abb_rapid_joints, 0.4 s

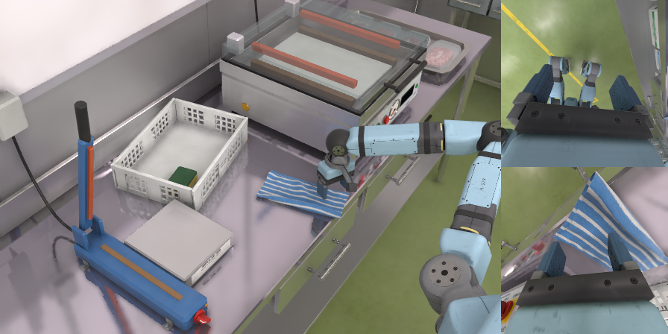R joints 63 132 -77 112 104 -77 -129, 177 -761 901, -1 0 -100, 94 33 -1, 71. L joints 89 9 -64 86 87 -115 76, 575 -14 1031, 0 0 -100, 0 -100 0, 94. Torso joints 119. Camera 609 420 2071, -11 -74 -66, -99 15 1
T_ROB_R: MoveAbsJ [62.9,131.6,-76.5,111.6,103.7,-77.4,-128.9], vmax, fine, tool0;
T_ROB_R: g_MoveTo 70.8;
T_ROB_L: MoveAbsJ [88.7,8.9,-64.4,85.9,86.7,-115.2,75.9], vmax, fine, tool0;
T_ROB_L: g_MoveTo 94.0;
Set_torso [119.4];

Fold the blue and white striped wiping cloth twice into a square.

T_ROB_R: MoveAbsJ [61.9,131.0,-74.7,110.8,104.5,-78.0,-121.9], vmax, fine, tool0;
T_ROB_L: MoveAbsJ [88.7,9.0,-64.4,85.9,86.7,-115.2,75.9], vmax, fine, tool0;
